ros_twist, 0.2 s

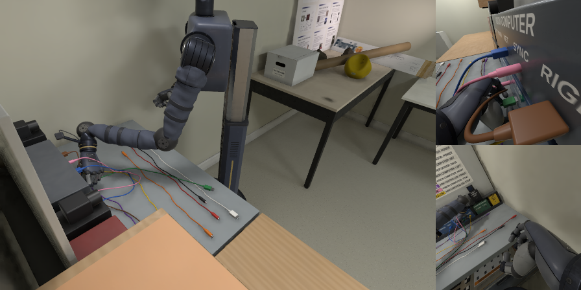R 254 -146 102, 0 87 -50, 100 1 0, 13, tips 17 27 107, 17 67 108, 6 43 74, -10 40 66, -21 39 59. L 492 398 49, 31 41 -86, 70 -71 -9, 12, tips 17 -28 107, 17 -66 108, 6 -44 72, -10 -41 63, -22 -40 57. Base. Camera 58 1108 786, -7 -80 -59, -100 4 6

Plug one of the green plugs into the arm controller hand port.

right_twist: {linear: {x: 0.000, y: 0.000, z: 0.000}, angular: {x: 0.00, y: 0.00, z: 0.00}}
right_gripper: {position: 0.013}
right_thumb: {thumb_x: 0.000, thumb_y: 0.000, thumb_z: 0.000}
right_index: {index_x: 0.000, index_y: 0.000, index_z: 0.000}
right_middle: {middle_x: 0.000, middle_y: 0.000, middle_z: 0.000}
right_ring: {ring_x: 0.000, ring_y: 0.000, ring_z: 0.000}
right_little: {little_x: 0.000, little_y: 0.000, little_z: 0.000}
left_twist: {linear: {x: -0.021, y: -0.020, z: -0.001}, angular: {x: 0.00, y: 0.00, z: 0.00}}
left_gripper: {position: 0.013}
left_thumb: {thumb_x: 0.004, thumb_y: 0.005, thumb_z: 0.000}
left_index: {index_x: 0.000, index_y: 0.000, index_z: 0.000}
left_middle: {middle_x: 0.000, middle_y: 0.000, middle_z: 0.000}
left_ring: {ring_x: 0.000, ring_y: 0.000, ring_z: 0.000}
left_little: {little_x: 0.000, little_y: 0.000, little_z: 0.005}
cmd_vel: {linear: {x: 0.000, y: 0.000}, angular: {z: 0.00}}
